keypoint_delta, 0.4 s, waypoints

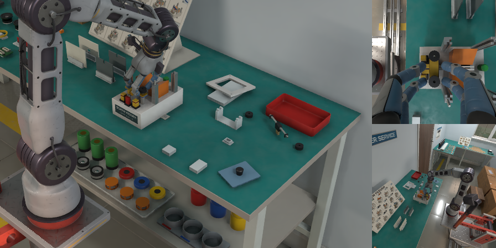R -123 978 1519, -29 93 24, 64 0 77, 30, tips 18 -23 147, 18 23 146, -18 24 146, -18 -23 146. Base. Camera 1100, 1 59 80, 100 -2 0

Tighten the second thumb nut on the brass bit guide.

R502500504501500487483500489t500500500i500500500r500500500 B500500500
